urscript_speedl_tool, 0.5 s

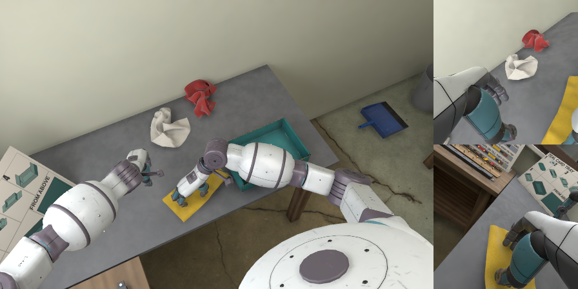R -135 1246 521, -1 100 0, -91 -1 -42, 54, tips 21 20 153, 30 94 154, 6 95 154. L -294 1145 577, 8 100 2, 24 0 -97, 56, tips 21 -20 153, 30 -96 154, 6 -96 154. Base. Camera 2007, -3 85 52, 100 4 0

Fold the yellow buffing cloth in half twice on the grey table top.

speedl(in_tool([0.002, -0.001, 0.000, 0.02, 0.00, -0.03]), a=5) # right
rq_move(146) # right
set_thumb([0.000, 0.003, 0.000]) # right
set_index([0.000, 0.000, 0.000]) # right
set_middle([0.000, 0.000, 0.000]) # right
speedl(in_tool([0.000, 0.000, 0.000, 0.00, 0.00, 0.00]), a=5) # left
rq_move(134) # left
set_thumb([0.000, 0.000, 0.000]) # left
set_index([0.000, 0.000, 0.000]) # left
set_middle([0.000, 0.000, 0.000]) # left
set_base([0.000, 0.000, 0.000])
